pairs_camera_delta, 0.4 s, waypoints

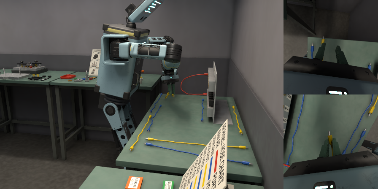R 207 -9 1778, 13 99 -6, -93 10 -34, 13. L 243 -98 2148, 19 78 59, 93 5 -36, 34. Base. Camera 577, -1 -97 -26

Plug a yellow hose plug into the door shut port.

R: position x=+0 y=+1 z=+0 rotation rx=+0.0 ry=+0.0 rz=+0.1 grip=-13 | L: position x=-22 y=+32 z=+24 rotation rx=+5.5 ry=-6.7 rz=-1.7 | base forward=+0 left=+0 turn_left=+0.0
